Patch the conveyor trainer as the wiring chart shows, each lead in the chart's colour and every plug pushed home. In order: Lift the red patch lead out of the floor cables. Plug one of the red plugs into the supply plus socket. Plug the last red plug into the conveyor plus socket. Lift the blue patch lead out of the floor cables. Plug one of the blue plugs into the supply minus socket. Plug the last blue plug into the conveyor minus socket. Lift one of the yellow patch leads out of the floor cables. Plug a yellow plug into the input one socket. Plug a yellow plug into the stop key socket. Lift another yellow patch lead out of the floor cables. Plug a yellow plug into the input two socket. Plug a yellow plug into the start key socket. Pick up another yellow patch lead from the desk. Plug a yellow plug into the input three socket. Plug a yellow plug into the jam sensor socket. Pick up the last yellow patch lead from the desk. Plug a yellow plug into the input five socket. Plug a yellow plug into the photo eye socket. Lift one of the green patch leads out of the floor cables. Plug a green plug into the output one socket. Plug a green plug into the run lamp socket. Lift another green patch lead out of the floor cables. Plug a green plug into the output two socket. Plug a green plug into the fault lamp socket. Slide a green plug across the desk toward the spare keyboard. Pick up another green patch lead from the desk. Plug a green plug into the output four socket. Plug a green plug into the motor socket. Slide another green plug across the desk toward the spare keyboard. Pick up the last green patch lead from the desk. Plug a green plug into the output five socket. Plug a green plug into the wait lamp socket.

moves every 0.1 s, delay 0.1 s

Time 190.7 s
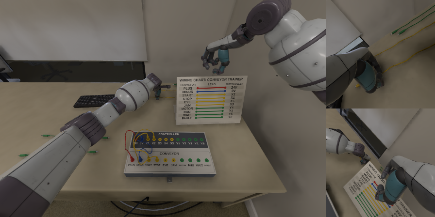C545 R554570381500600499455501589012t525535633i526582635m509555593e640568288 L489656439500600500501500400000t524451634i528434635m508446593e424596317 E500545

Li501505498
Lt501496498m500500496
Lm500500496
Lm500500496
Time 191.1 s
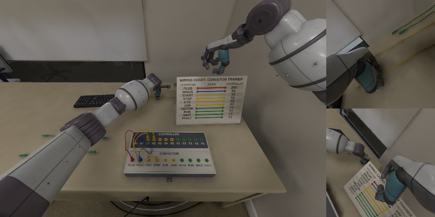C545 R554570381500600499455501589012t525535633i526582635m509555593e640568288 L489656439500600500501500400000t524452633i528435635m509446588e424596317 E500545

Lm500500496
Lm500500496
Lm500500496
L500499500m500500496
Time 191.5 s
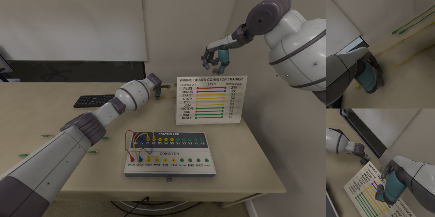C545 R554570381500600499455501589012t525535633i526582635m509555593e640568288 L489656439500600500501500400000t524452633i528435635m509446583e424596317 E500545

L500496500m500499497
L500491500500501500500
L500485500m500498498
L500480500500502500500m500499499
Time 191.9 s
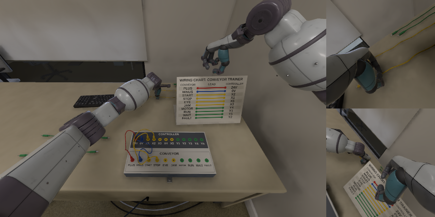C545 R554570381500600499455501589012t525535633i526582635m509555593e640568288 L489654439499600500500500400000t524452634i528435635m509445579e423596317 E500545

L500474501500502500500
L500469501500503500500
L500464500500503500500
L500458500500504499500e490482507
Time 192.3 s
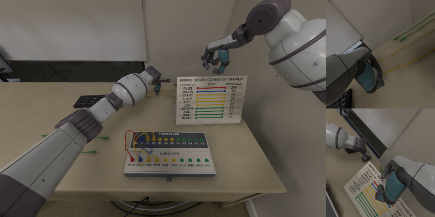C545 R554570381500600499455501589012t525535633i526582635m509555593e640568288 L489643439499600500496500400000t524452634i528435635m509444579e421593318 E500545

L500453501500504499500e490478508
L500449501500505500500
L500447500499506500500
L500444501499506500500
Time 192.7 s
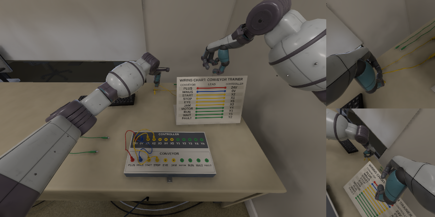C545 R554570381500600499455501589012t525535633i526582635m509555593e640568288 L489620439500600501489501401000t524452634i528435635m509444579e416583322 E500545

L500444501499506500500
L501444500500506500500e497472509
L500445498500505500500e495472508
L500447495499505499500e496474507
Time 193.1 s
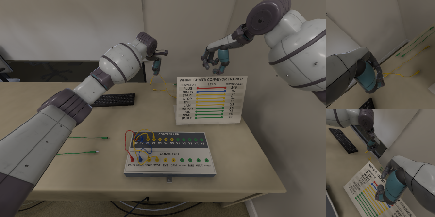C545 R554570381500600499455501589012t525535633i526582635m509555593e640568288 L489597438499600501481501402000t524452634i528435635m509444579e414572325 E500545

L501450490499506499500e495478505
L502452486500506500500
L502456481500506500500
L502459476499506500500
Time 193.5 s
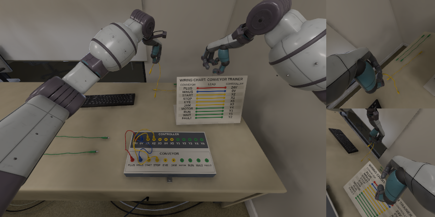C545 R554570381500600499455501589012t525535633i526582635m509555593e640568288 L490577433500600501472501404000t524452634i528435635m509444579e411564326 E500545

L503462471499506500500
L504464466499506500500
L504468461499506500500e484491496
L504471457499506500500e482492495
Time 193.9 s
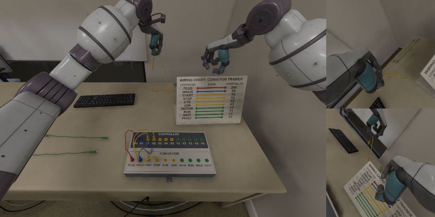C545 R554570381500600499455501589012t525535633i526582635m509555593e640568288 L491564421500600501465501406000t524452634i528435635m509444579e407561326 E500545

L504472453499506499500
L505473451499506499500
R499500500 L505473451499505500500
R498501499 L506474451498506500500
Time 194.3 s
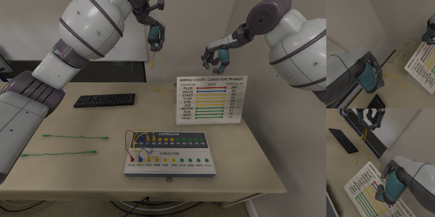C545 R554569381500600499455501589012t525535633i526582635m509555593e640568288 L492552401500600502457502410000t524452634i528435635m509444579e400559323 E500545

R494504496499499501500 L506474451498506500500
R488508493498499503500 L505474452498506500500e492489498
R479513489497498505500 L505474453499506500500
R472517485497498506500 L505476455499505500500
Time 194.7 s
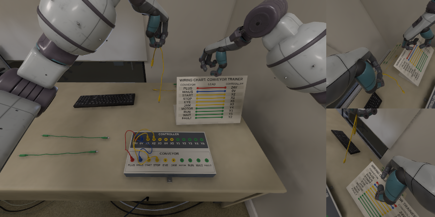C545 R550572379497600497454501589012t525535633i526582635m509555593e639569288 L494542381500600501450501413000t524452634i528435635m509444579e396557322 E500545

R465522481496497508500 L504479459498505500500e496487500
R462524479495497509500 L504480464498505500500e488476497
R459526477494496509500 L503483469e489476497
R458526476494496509500 L503485473499503499500e494484498
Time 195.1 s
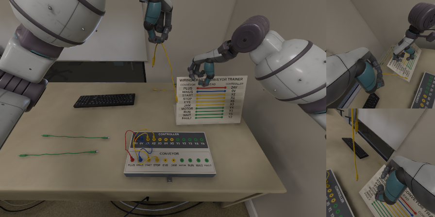C545 R535581370486599491450501587012t525535633i526582635m509555593e637576288 L496533364500600501444501417000t524452634i528435635m509444579e393550322 E500545

R459526477495497510500 L502489478499503499500e492486497
R462525479495497510500 L502491484499502500500e490480496
R466522481495497508500 L501494489499501500500e491484496
R473517485496497506500 L501495494
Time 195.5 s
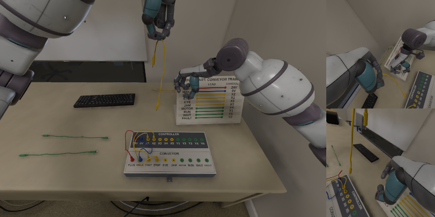C545 R518591361474595483446501584012t525535633i526582635m509555593e632586287 L496529356500600501442500419000t524452634i528435635m509444579e389542320 E500545

R481512490498498505500 L500498497
R488508494498499503500
R495503497
hold
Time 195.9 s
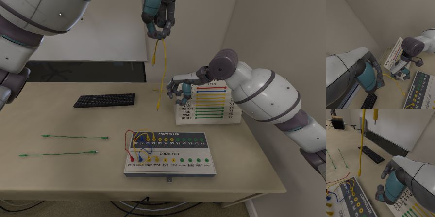C545 R510595356470593479444500583012t525535633i526582635m509555593e629592287 L496528354500600500441500419000t524452634i528435635m509444579e388540320 E500545

hold
hold
hold
hold
